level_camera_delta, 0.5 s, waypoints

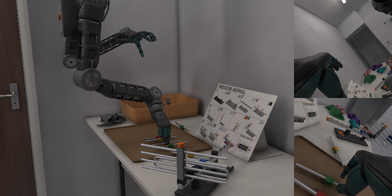R 64 528 1609, 1 100 0, 35 0 -94, 7, tips 15 31 124, 15 63 125, 6 43 73, -10 40 66. L -8 120 1973, 42 71 -57, -42 70 57, 96, tips 15 12 123, 21 -106 124, 4 -106 125, -13 -107 122. Base. Camera 579, -1 20 98, 100 4 0

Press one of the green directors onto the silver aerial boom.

R517485514500501500501t500500500i500500500m500500500r500500500 L500500500 B500500500
